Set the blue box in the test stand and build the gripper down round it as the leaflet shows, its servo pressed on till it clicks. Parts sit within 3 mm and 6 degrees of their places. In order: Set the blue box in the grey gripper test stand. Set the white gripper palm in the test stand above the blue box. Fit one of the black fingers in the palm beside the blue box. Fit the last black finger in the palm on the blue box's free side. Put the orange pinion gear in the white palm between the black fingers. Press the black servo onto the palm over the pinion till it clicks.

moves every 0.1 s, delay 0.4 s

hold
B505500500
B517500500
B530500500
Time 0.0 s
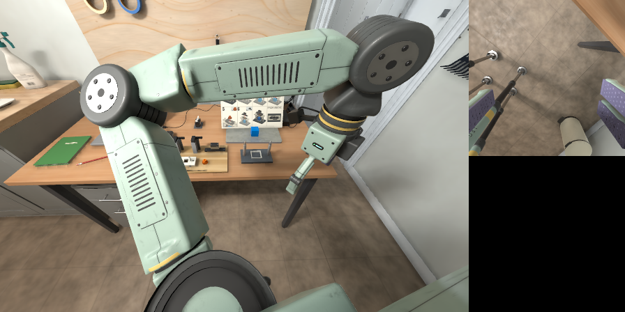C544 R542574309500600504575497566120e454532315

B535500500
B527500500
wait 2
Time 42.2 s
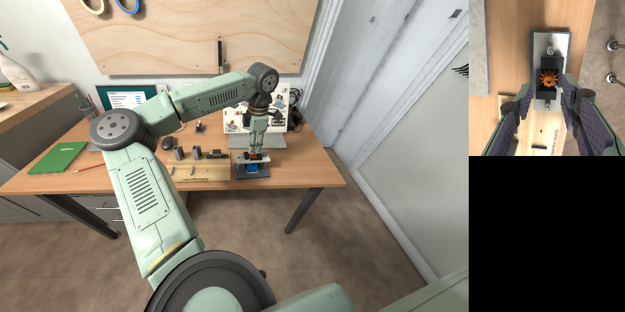C544 R518598366499600503515503401041e442553318

R465514515515464491506
R467514514515465490500
R466514514515466488500
R467513514515467486500
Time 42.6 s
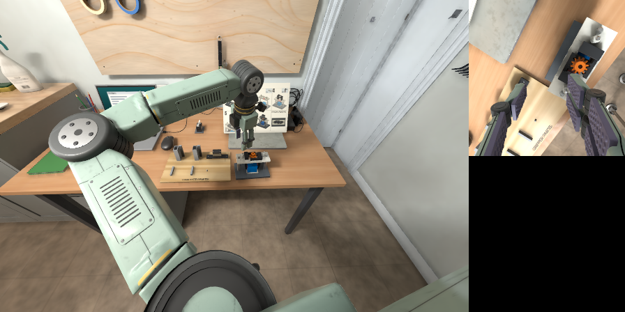C544 R506598372500598521557517420048e433550310

R468513514515469484500
R471512512514472485500
R477509509511479488500
R485505506507486491500
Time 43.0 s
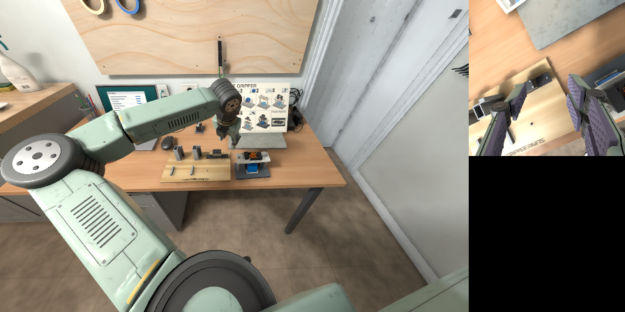C544 R492604378500591541590518461057e422554298

R492503503503493495500
hold
hold
hold
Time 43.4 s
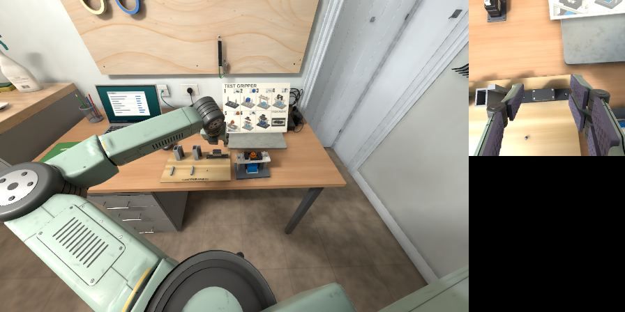C544 R481608382500583556600503497058e414561289

R501510501
R501521501500499501500
R500531501
R500533500
R500530500
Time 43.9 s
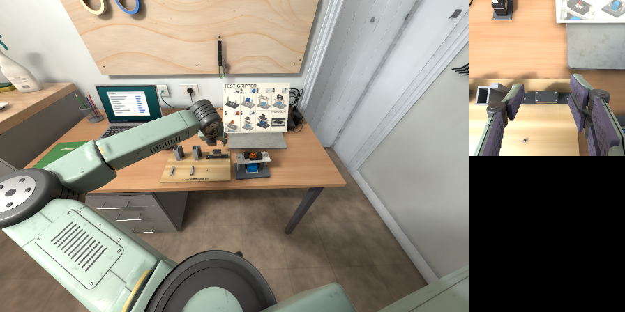C544 R480608383500582557600500501058e413563287

R500523500501500500470
R499512500
R499505499500500500500
R500501500
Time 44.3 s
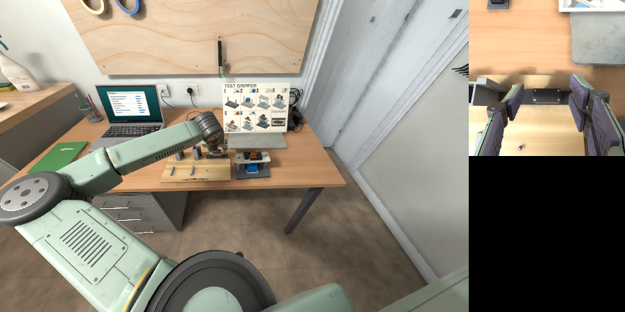C544 R480619383498582557600501502058e413568288

hold
hold
hold
hold
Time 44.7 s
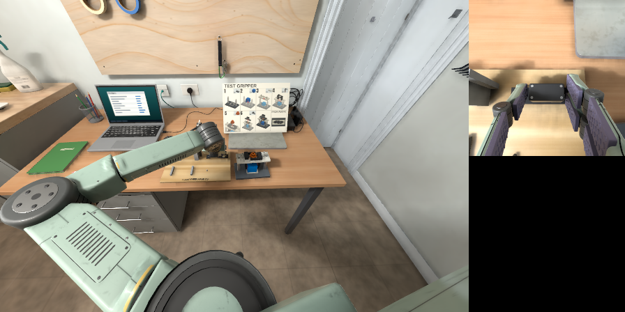C544 R480625383498582557600501502041e413572288

R500492500
R501482500
R508469496
R518462491500499500500
